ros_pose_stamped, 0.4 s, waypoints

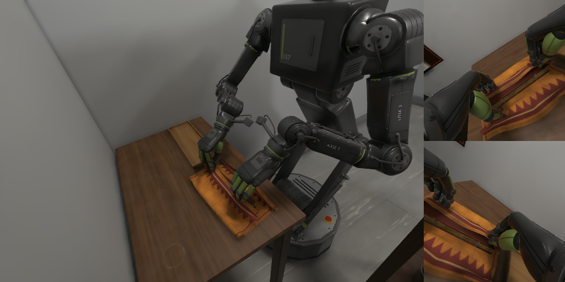R 477 19 55, 18 15 -97, 97 15 21, 0, tips 14 42 126, 21 52 126, 4 48 126, -13 47 121, -27 49 110. L 438 164 60, 14 -14 -98, -99 -2 -14, 47, tips 15 -17 124, 21 -79 125, 4 -80 125, -12 -80 122, -28 -86 109. Base. Camera 652 504 549, -29 -75 -60, -88 45 -14
right_pose: {position: {x: 0.4774, y: 0.0194, z: 0.0546}, orientation: {x: 0.641, y: 0.758, z: 0.119, w: 0.020}}
right_gripper: {position: 0.0000}
right_thumb: {thumb_x: 0.0145, thumb_y: 0.0421, thumb_z: 0.1255}
right_index: {index_x: 0.0215, index_y: 0.0518, index_z: 0.1260}
right_middle: {middle_x: 0.0036, middle_y: 0.0484, middle_z: 0.1262}
right_ring: {ring_x: -0.0126, ring_y: 0.0469, ring_z: 0.1213}
right_little: {little_x: -0.0271, little_y: 0.0489, little_z: 0.1096}
left_pose: {position: {x: 0.4376, y: 0.1635, z: 0.0604}, orientation: {x: 0.707, y: -0.700, z: 0.098, w: 0.001}}
left_gripper: {position: 0.0473}
left_thumb: {thumb_x: 0.0148, thumb_y: -0.0170, thumb_z: 0.1242}
left_index: {index_x: 0.0205, index_y: -0.0788, index_z: 0.1253}
left_middle: {middle_x: 0.0041, middle_y: -0.0797, middle_z: 0.1252}
left_ring: {ring_x: -0.0121, ring_y: -0.0802, ring_z: 0.1215}
left_little: {little_x: -0.0279, little_y: -0.0855, little_z: 0.1093}
base: {forward: 0.0000, left: 0.0000, turn_left: 0.000}

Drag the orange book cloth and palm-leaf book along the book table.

right_pose: {position: {x: 0.4775, y: 0.0194, z: 0.0546}, orientation: {x: 0.641, y: 0.758, z: 0.119, w: 0.020}}
right_thumb: {thumb_x: 0.0163, thumb_y: 0.0608, thumb_z: 0.1189}
right_index: {index_x: 0.0199, index_y: 0.0390, index_z: 0.1209}
right_middle: {middle_x: 0.0047, middle_y: 0.0432, middle_z: 0.1235}
right_ring: {ring_x: -0.0126, ring_y: 0.0468, ring_z: 0.1213}
right_little: {little_x: -0.0270, little_y: 0.0489, little_z: 0.1096}
left_pose: {position: {x: 0.4506, y: 0.1640, z: 0.0572}, orientation: {x: 0.701, y: -0.697, z: 0.147, w: -0.040}}
left_gripper: {position: 0.0417}
left_thumb: {thumb_x: 0.0148, thumb_y: -0.0185, thumb_z: 0.1242}
left_index: {index_x: 0.0211, index_y: -0.0732, index_z: 0.1253}
left_middle: {middle_x: 0.0041, middle_y: -0.0742, middle_z: 0.1251}
left_ring: {ring_x: -0.0121, ring_y: -0.0745, ring_z: 0.1216}
left_little: {little_x: -0.0278, little_y: -0.0769, little_z: 0.1091}
